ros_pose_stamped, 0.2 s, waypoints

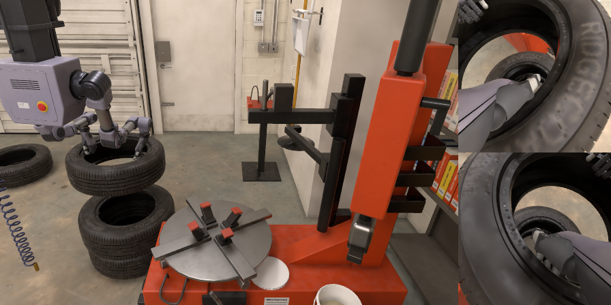R 426 -221 812, -15 -52 -84, -11 85 -51, 0, tips 54 100 77, 24 74 102, 5 68 103, -13 67 100, -33 69 87. L 428 223 815, -18 52 -83, 9 85 51, 0, tips 62 -97 79, 23 -71 100, 5 -67 99, -13 -63 97, -33 -69 89. Base. Camera -1134 -989 1732, 87 14 -46, 17 -99 1
right_pose: {position: {x: 0.4255, y: -0.2206, z: 0.8120}, orientation: {x: 0.035, y: -0.959, z: 0.268, w: 0.087}}
right_gripper: {position: 0.0000}
right_thumb: {thumb_x: 0.0543, thumb_y: 0.0997, thumb_z: 0.0773}
right_index: {index_x: 0.0236, index_y: 0.0737, index_z: 0.1024}
right_middle: {middle_x: 0.0050, middle_y: 0.0683, middle_z: 0.1026}
right_ring: {ring_x: -0.0131, ring_y: 0.0674, ring_z: 0.0997}
right_little: {little_x: -0.0330, little_y: 0.0686, little_z: 0.0874}
left_pose: {position: {x: 0.4278, y: 0.2228, z: 0.8150}, orientation: {x: -0.021, y: -0.957, z: -0.270, w: 0.101}}
left_gripper: {position: 0.0000}
left_thumb: {thumb_x: 0.0621, thumb_y: -0.0974, thumb_z: 0.0790}
left_index: {index_x: 0.0233, index_y: -0.0707, index_z: 0.1003}
left_middle: {middle_x: 0.0050, middle_y: -0.0667, middle_z: 0.0991}
left_ring: {ring_x: -0.0128, ring_y: -0.0635, ring_z: 0.0971}
left_little: {little_x: -0.0330, little_y: -0.0687, little_z: 0.0893}
base: {forward: 0.0000, left: 0.0000, turn_left: 0.000}

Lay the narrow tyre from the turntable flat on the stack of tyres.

right_pose: {position: {x: 0.4354, y: -0.2189, z: 0.7920}, orientation: {x: 0.028, y: -0.965, z: 0.252, w: 0.073}}
right_thumb: {thumb_x: 0.0549, thumb_y: 0.1003, thumb_z: 0.0777}
right_index: {index_x: 0.0235, index_y: 0.0670, index_z: 0.0972}
right_middle: {middle_x: 0.0050, middle_y: 0.0631, middle_z: 0.0980}
right_ring: {ring_x: -0.0130, ring_y: 0.0620, ring_z: 0.0950}
right_little: {little_x: -0.0320, little_y: 0.0642, little_z: 0.0843}
left_pose: {position: {x: 0.4377, y: 0.2245, z: 0.7850}, orientation: {x: -0.018, y: -0.963, z: -0.254, w: 0.083}}
left_thumb: {thumb_x: 0.0643, thumb_y: -0.0959, thumb_z: 0.0795}
left_index: {index_x: 0.0234, index_y: -0.0655, index_z: 0.0961}
left_middle: {middle_x: 0.0050, middle_y: -0.0627, middle_z: 0.0954}
left_ring: {ring_x: -0.0128, ring_y: -0.0600, ring_z: 0.0937}
left_little: {little_x: -0.0322, little_y: -0.0649, little_z: 0.0869}
base: {forward: -0.0003, left: -0.0003, turn_left: -0.001}
